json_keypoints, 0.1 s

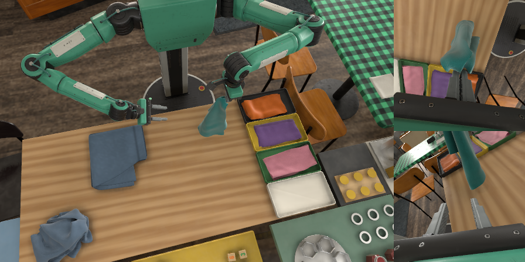R 453 -155 190, 6 90 -43, 94 -19 -27, 42. L 537 106 360, 0 0 -100, -100 1 0, 2. Base. Camera 1044 -190 1293, -39 13 -91, 25 97 3
{"right": {"points": [445.8, -262.5, 242.2, 423.7, -148.7, 198.4, 482.1, -160.5, 181.9]}, "left": {"points": [537.0, 106.3, 480.5, 525.9, 106.5, 360.5, 548.1, 106.3, 360.5]}, "base": [0.0, 0.0, 0.000]}

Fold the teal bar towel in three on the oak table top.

{"right": {"points": [456.7, -270.6, 222.9, 434.1, -153.0, 190.8, 493.8, -161.6, 177.1]}, "left": {"points": [532.0, 106.4, 487.9, 520.3, 106.3, 367.9, 543.3, 106.1, 367.8]}}
